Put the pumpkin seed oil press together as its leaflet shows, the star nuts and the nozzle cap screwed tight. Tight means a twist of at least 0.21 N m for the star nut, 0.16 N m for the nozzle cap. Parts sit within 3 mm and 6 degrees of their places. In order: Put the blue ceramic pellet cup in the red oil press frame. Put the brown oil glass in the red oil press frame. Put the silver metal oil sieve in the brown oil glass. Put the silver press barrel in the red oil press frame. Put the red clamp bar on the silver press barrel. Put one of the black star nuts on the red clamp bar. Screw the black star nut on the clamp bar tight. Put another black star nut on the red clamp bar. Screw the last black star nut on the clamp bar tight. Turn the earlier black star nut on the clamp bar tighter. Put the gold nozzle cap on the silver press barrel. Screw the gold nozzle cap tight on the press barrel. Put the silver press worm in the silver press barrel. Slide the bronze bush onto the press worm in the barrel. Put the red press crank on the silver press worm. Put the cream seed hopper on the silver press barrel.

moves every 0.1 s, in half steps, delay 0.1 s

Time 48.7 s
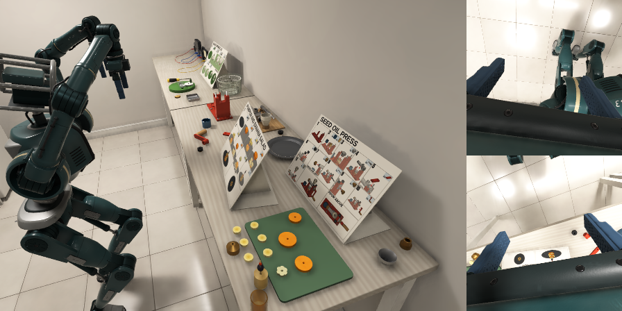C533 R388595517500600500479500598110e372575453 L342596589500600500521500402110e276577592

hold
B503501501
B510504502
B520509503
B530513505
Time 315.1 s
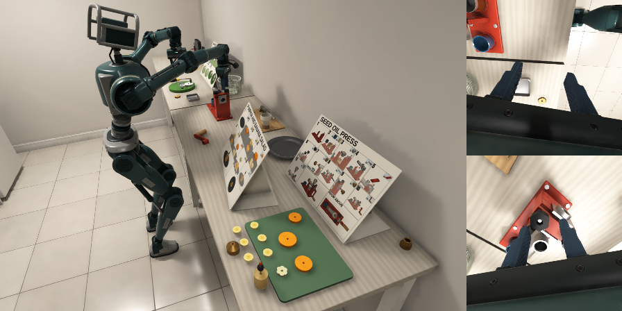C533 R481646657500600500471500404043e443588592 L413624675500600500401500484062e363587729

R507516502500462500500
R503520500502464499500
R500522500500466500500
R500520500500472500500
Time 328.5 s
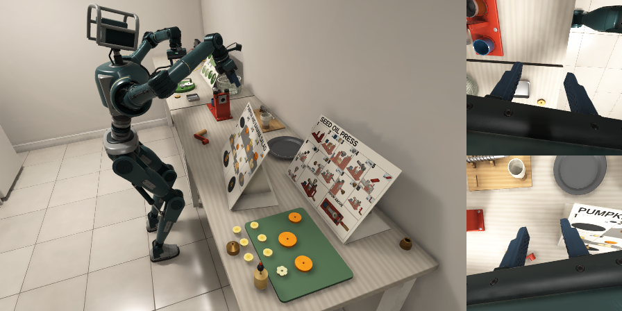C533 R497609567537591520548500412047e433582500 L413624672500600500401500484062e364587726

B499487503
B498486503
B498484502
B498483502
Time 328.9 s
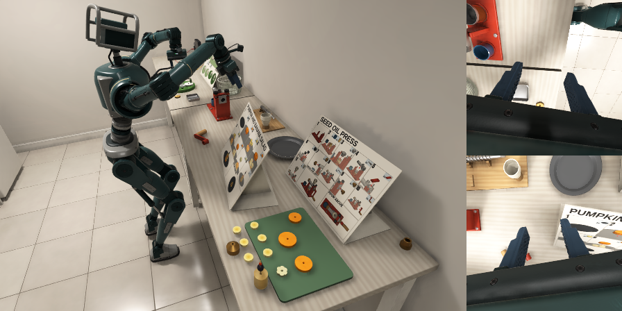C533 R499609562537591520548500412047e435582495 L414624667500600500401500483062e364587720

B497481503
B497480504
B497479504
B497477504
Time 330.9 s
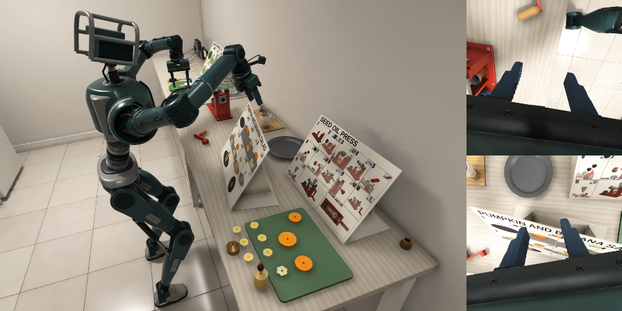C533 R518609511535591523555500416047e458582441 L425624610500600500403500476062e371587661

B495461507
B495461507
B495461506
B495461506
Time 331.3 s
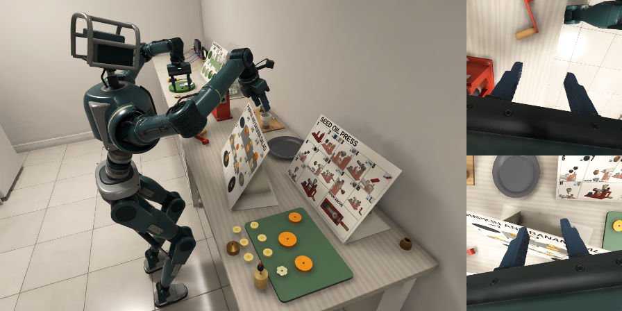C533 R524609498535591524556500417047e465582426 L429624594500600500404500474062e374587644

B495461507
B495460507
B494460507
B494460507
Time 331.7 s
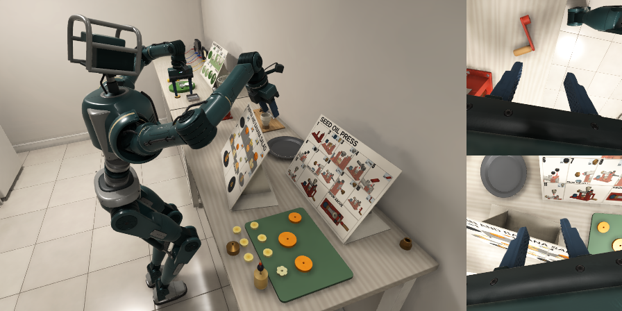C533 R530609484534591524558500419047e473582411 L434624578500600500404500472062e378587627

B495460507
B495460506
R501500502 B495460506
B495460507
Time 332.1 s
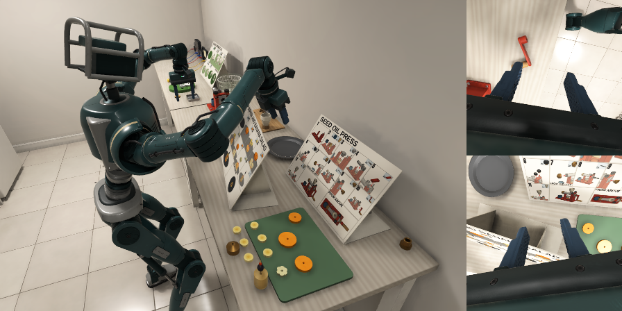C533 R536609470534591525560500420047e481582396 L438624563500600500405500470062e381587610

B495460507
B495460507
B495461507
B495461506
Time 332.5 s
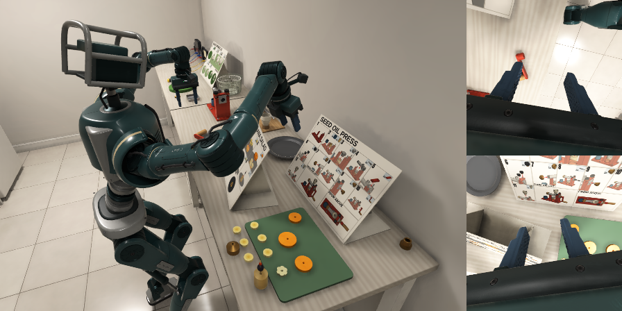C533 R543609457533591526561500421047e490582382 L443624547500600500405500468062e385587594

B495462506
B495463506
B495463507
B495463506
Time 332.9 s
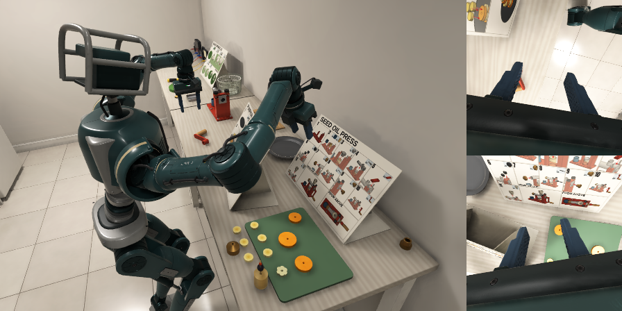C533 R550609444533591526563500422047e498582368 L448624532500600500406500466062e389587577

B495464506
B495465506
B496466506
B496466506
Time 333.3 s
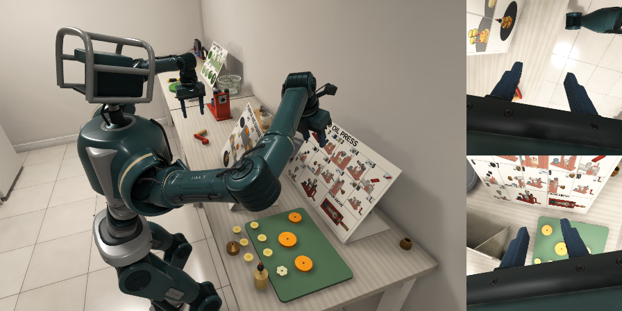C533 R556609433532591527564500423047e506582355 L453624520500600500407500464062e393587562

B496467505
B495468505
B496469505
B496470505
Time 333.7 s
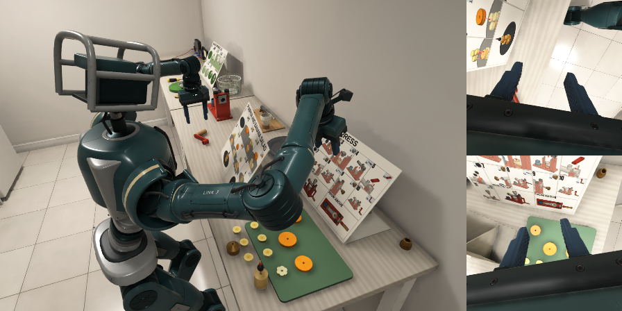C533 R562609422532591528565500424047e514582343 L458624507500600500407500463062e398587549

B496471505
B496473505
B497474505
B497475504
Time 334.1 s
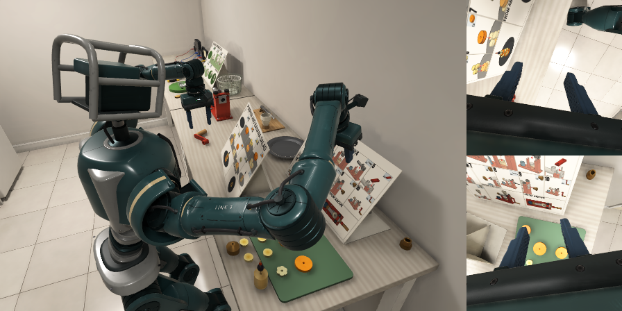C533 R569609412531591528567500426047e521582333 L462624495500600500408500461062e401587536

B497476504
B497477504
B497478504
B497480503
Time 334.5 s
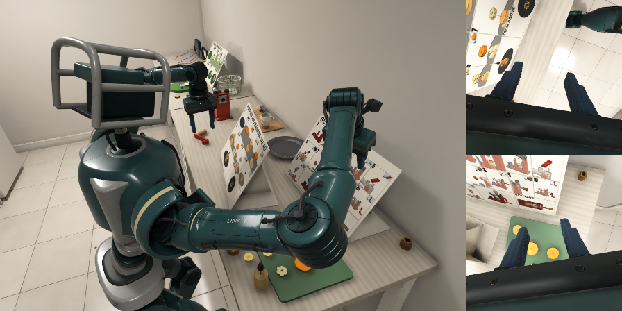C533 R574609404531591529568500426047e527582324 L466624486500600500408500460062e405587526

B497481503
B498482503
B498483503
B498485502
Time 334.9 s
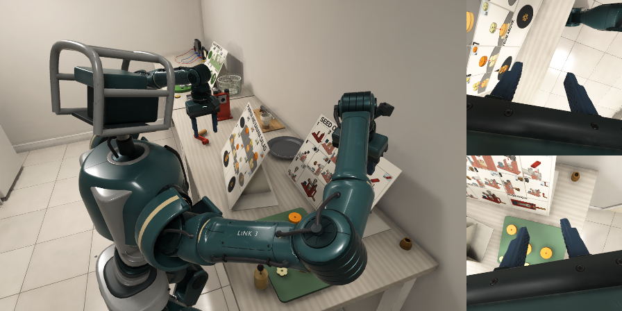C533 R577609398531591529568500427047e532582318 L469624479500600500409500459062e407587519

B498487502
B498488502
B498489502
B499491502
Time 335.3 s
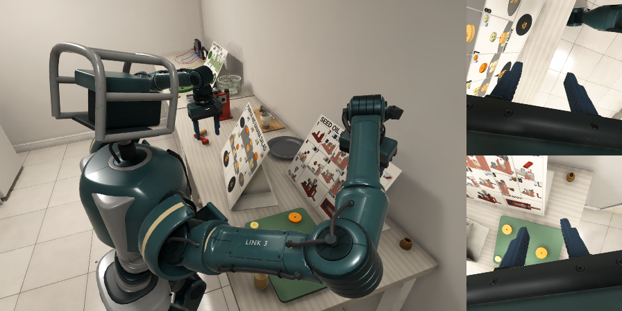C533 R580609394531591529569500428047e535582313 L471624474500600500409500458062e409587513

B499493501
B499495501
B500496501
B500497500
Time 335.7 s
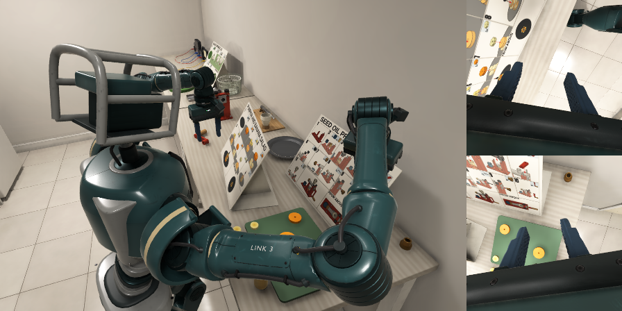C533 R581609392531591529569500428047e537582310 L472624471500600500409500458062e410587510

hold
hold
hold
hold
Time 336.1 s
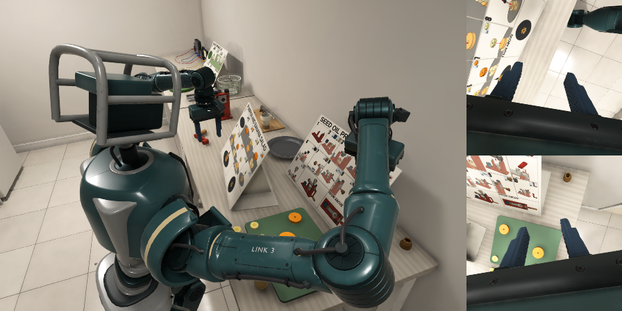C533 R582609391531591529569500428047e537582310 L473624471500600500409500458062e411587509

hold
hold
hold
R510516497502500499500
R524534495504502495500
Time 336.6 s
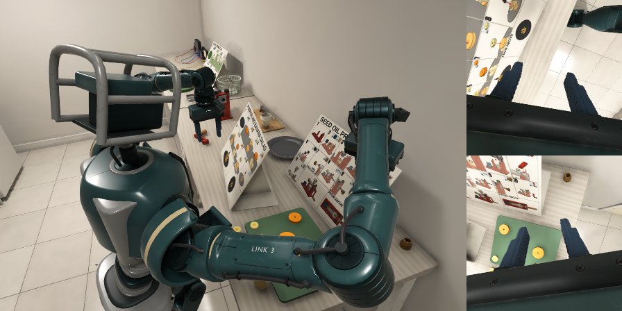C533 R582609391531590529569500428047e537582310 L473624471500600500409500458062e411587509

R540550490507502492500
R549560489508502491500
R553566488510502490500
R553568488510502490500
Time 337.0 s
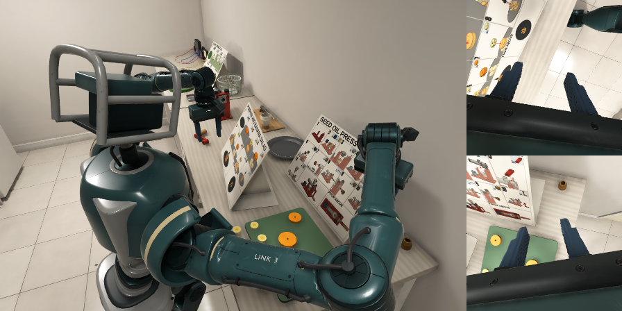C533 R591621389536587533568500427047e538588306 L473624471500600500409500458062e411587509

R551568485509504488500
R549568486509504488500
R550568487510502490500e500524490
R553566488510502490500
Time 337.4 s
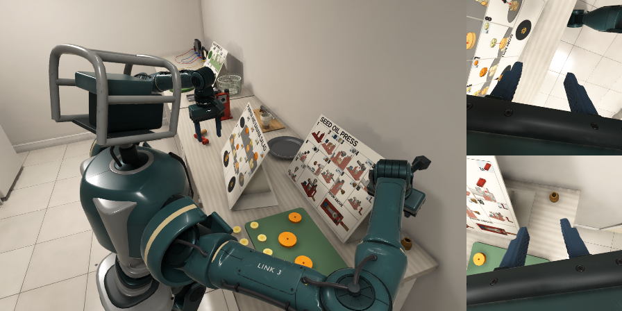C533 R602636386544581539566500425047e538596302 L473624471500600500409500458062e411587509

R553564491507504490500
R548568494507502492500
R542570506505502494500
R538570517504502495500
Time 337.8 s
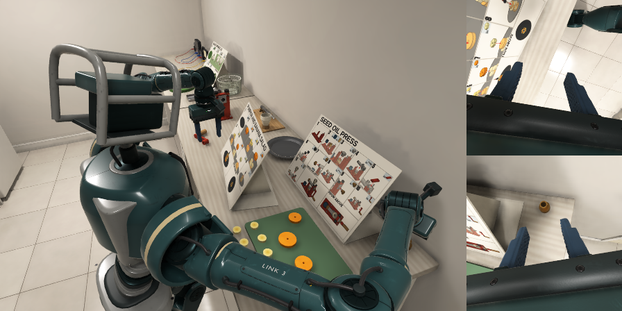C533 R614652385549576542565500424047e540601303 L473624471500600500409500458062e411587509

R533570528
R529570533502500499500e527508552
R527572540
R524568539
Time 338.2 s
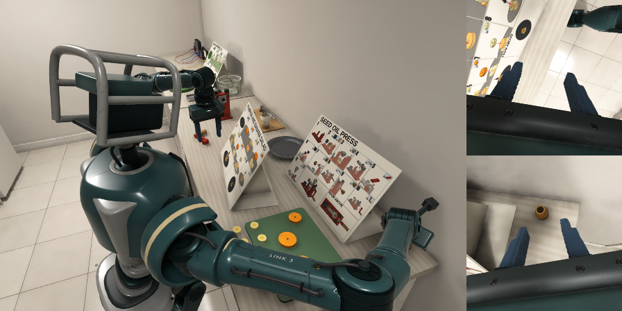C533 R621668391551575543565500424047e545604312 L473624471500600500409500458062e411587509

R519556533
R514540525
R506520515
hold
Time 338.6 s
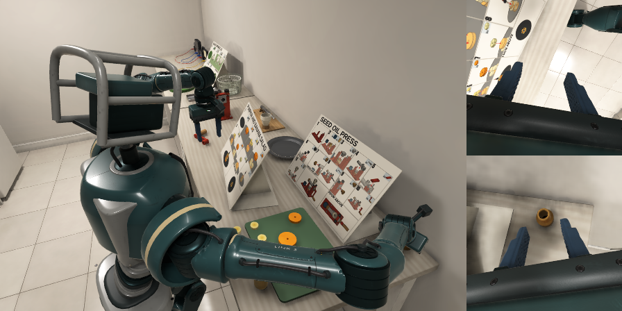C533 R625679397551575543565500424047e549608323 L473624471500600500409500458062e411587509

hold
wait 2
R505506504500500500503
R510510507500500500496
R515518514
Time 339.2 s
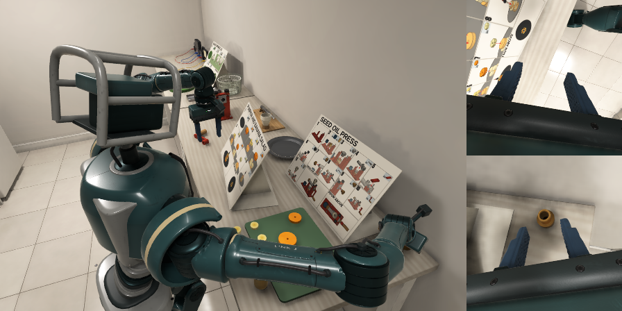C533 R625679398551574543565500424047e550609324 L473624471500600500409500458062e411587509

R519526516500500500493
R520528520
R520526520
R519522516
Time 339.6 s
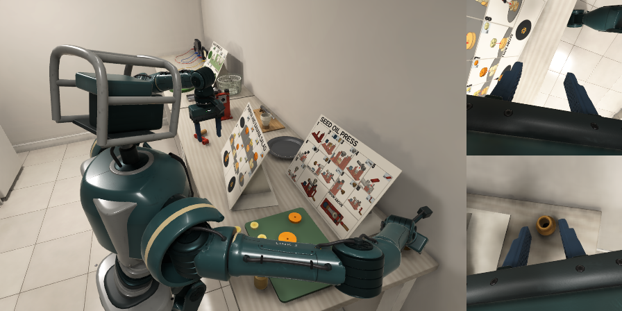C533 R629685401551575543565500424041e551613331 L473624471500600500409500458062e411587509

R516516511
hold
R503502500502500499503
R500500500
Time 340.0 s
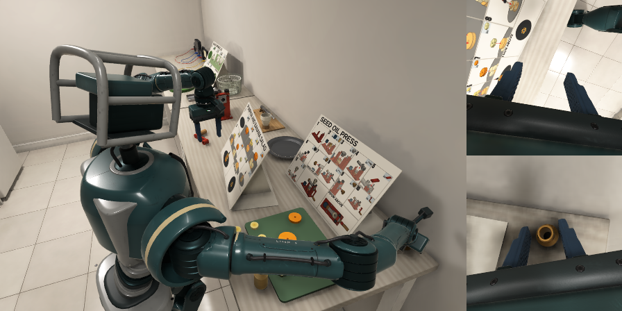C533 R632688404551575543565500424041e552617336 L473624471500600500409500458062e411587509

R500500500500500500496
hold
hold
hold
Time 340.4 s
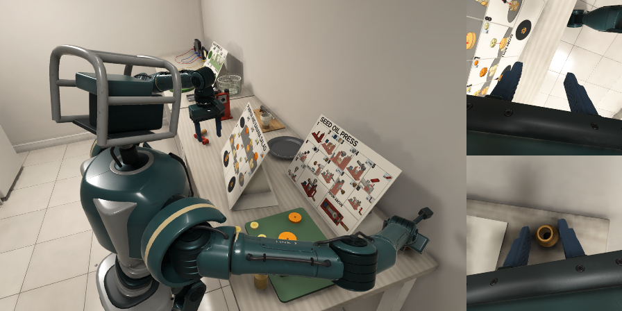C533 R632688404551574544565500424040e552617336 L473624471500600500409500458062e411587509

R500500500500500500492
hold
R500500500500500500492
hold
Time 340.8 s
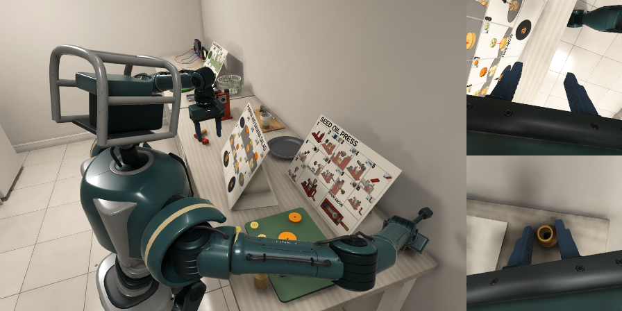C533 R632688404551574544565500424028e552617336 L473624471500600500409500458062e411587509

R500500500500500500492
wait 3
R500500500500500500492
hold
hold
R496492498
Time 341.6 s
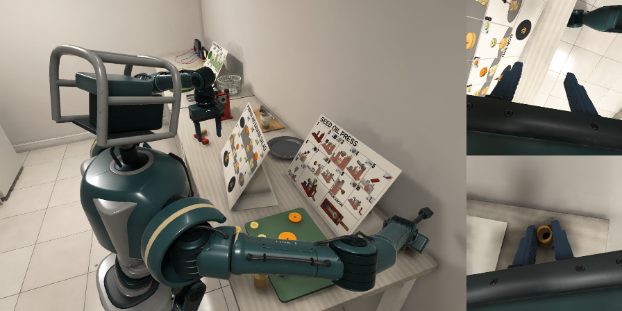C533 R632688404551574544565500424022e552617336 L473624471500600500409500458062e411587509

R495484496
R495474494
R492468493
R492472493
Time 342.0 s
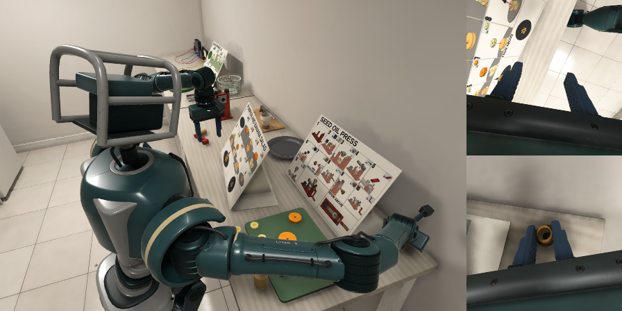C533 R631684403551574544565500424022e552615333 L473624471500600500409500458062e411587509

R495480494
R498490497
hold
hold
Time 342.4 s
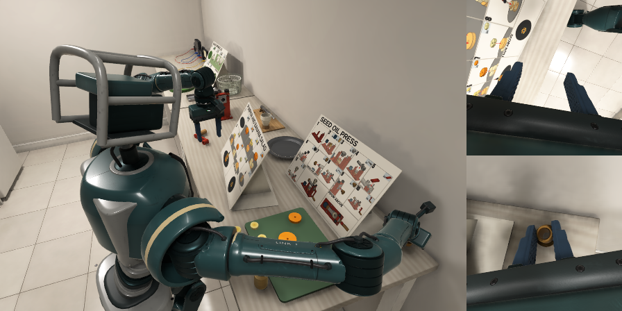C533 R630680402551574544565500424022e551612330 L473624471500600500409500458062e411587509

R494488492 L503506490500492500500
R486474485 L505512476500484500500
R481456474e490466463 L507516465500476500500
R475446469 L509520456500470500500e525486494
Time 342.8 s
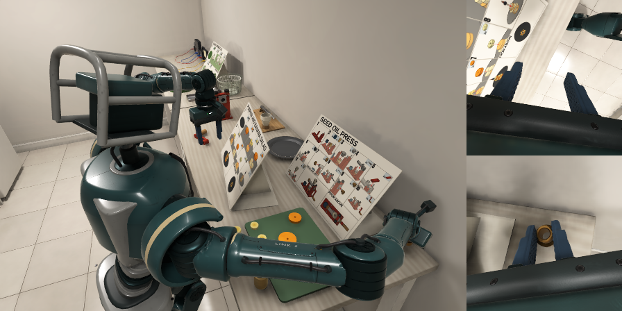C533 R628677400551574544565500424022e551610327 L474625467500600500413500451062e412586509

R472442469 L510524453500468500500
R473440468 L513524453500466500500
R472444466 L513526453500466500500
R473440468 L513524450499466498500
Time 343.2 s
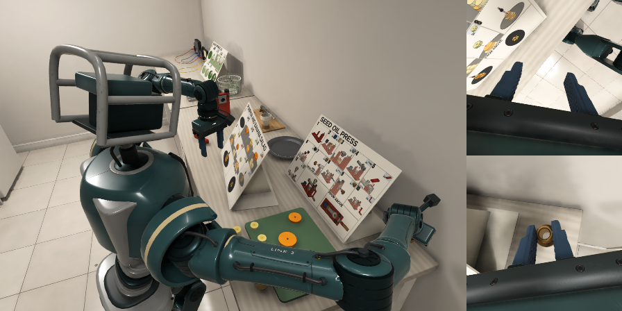C533 R622664392551574544565500424022e547602317 L476631457500600501428500430062e419583507

R472440466 L511522452499466498500
R470442470 L513522453500466500500
R469444475 L513522453500468500500e539480479
R467444482 L511524452499468498500
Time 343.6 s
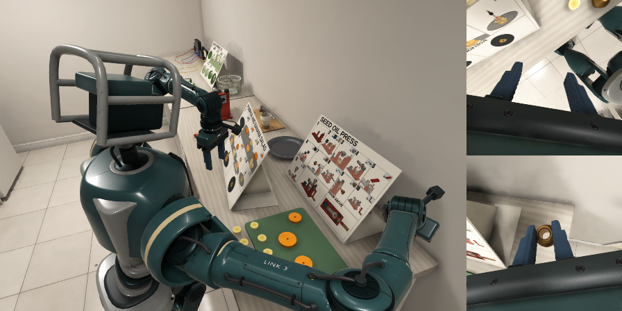C533 R616651385551574544565500424022e541600305 L479636446500600501449500414062e429580503

R462446493 L511526452499468498500
R457448502 L511530452498468501500
R453448507 L513538450498468501500
R452448509 L513548448499470498500
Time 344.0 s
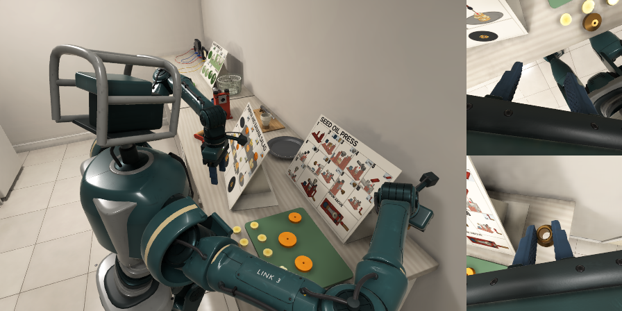C533 R607639384551574544565500424022e537600299 L482643435499600500472500404062e438577498

R450448510 L513554448499470498500e557496463
R451448511 L515556446499470498500
R453446510 L515558446500472500500
R453448507 L513562448500472500503
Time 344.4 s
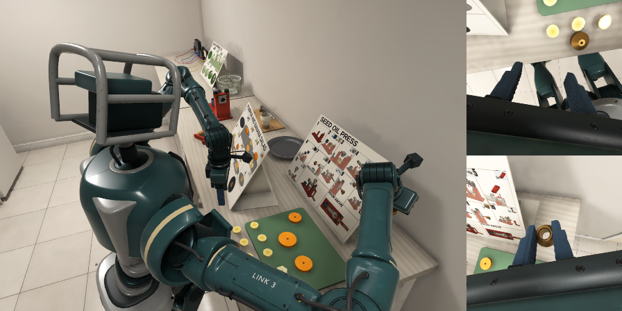C533 R597629386551574544565500424022e535598296 L485653425500600500492500400062e451577489

R453446510 L515562449499472498500
R451448511 L513562450499472498497
R450448513 L515562449499472498500e551522445
R453450510 L515558449499474498500
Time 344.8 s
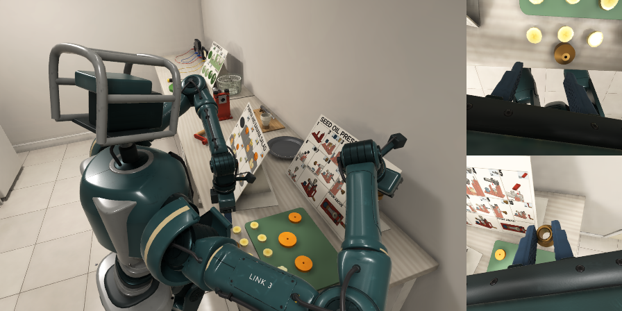C533 R585616388551574544565500424022e534596296 L488669412500600500516500401061e465581478

R462460506 L512544459500478500500
R472472503 L509530471500484500500
R487484502 L505516484499492498500
R496496501
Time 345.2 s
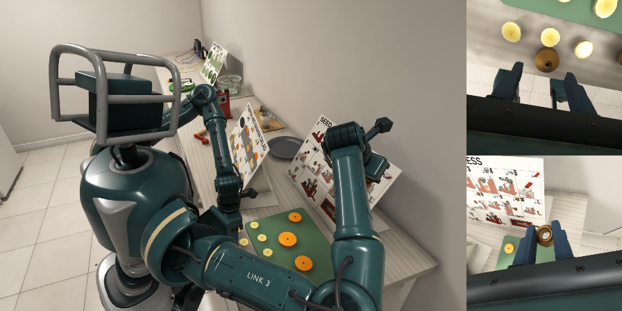C533 R577608390551574544565500424022e533592297 L491678404500600500531500405061e473586468

hold
R500500500
hold
L500508500
L500518500500500500503
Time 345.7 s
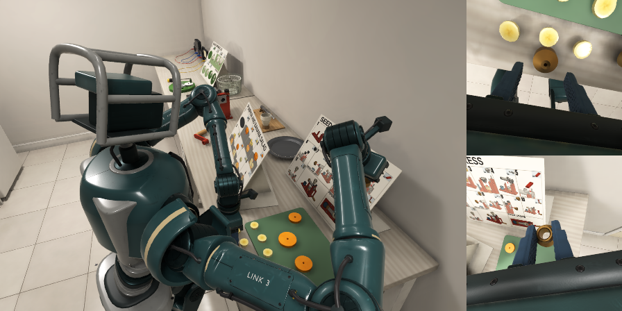C533 R577608390551574544565500424022e533592297 L491678404500600500531500405061e473586467

L502530499
L500538497500500500496e510516487
Re497494500 L500540497
L500538497
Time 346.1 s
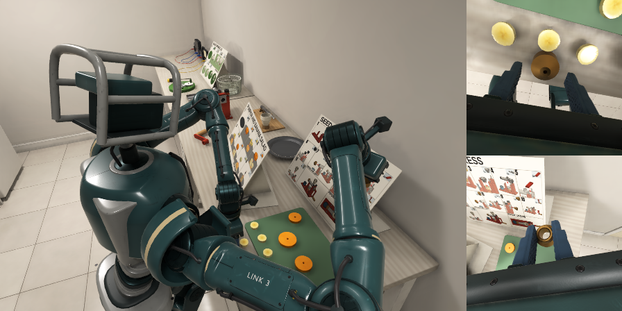C533 R577608390551574544565500424022e533592297 L491686403500600500531500405059e475590465

L500532500
L500522503
L501510502
L500504500
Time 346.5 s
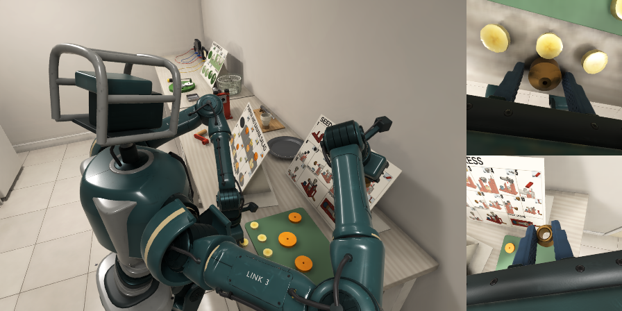C533 R577608390551574544565500424022e533592297 L491691403500600500531500405057e477593464

hold
hold
L500500500500500500493
hold
L500500500500500500493
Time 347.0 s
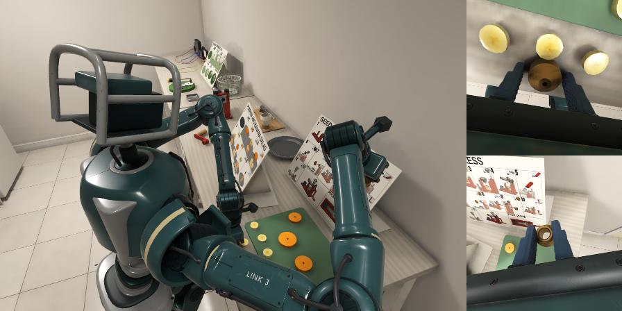C533 R577608390551574544565500424022e533592297 L491692403500600500531500405053e477594464

hold
L500498500500500500493
hold
hold
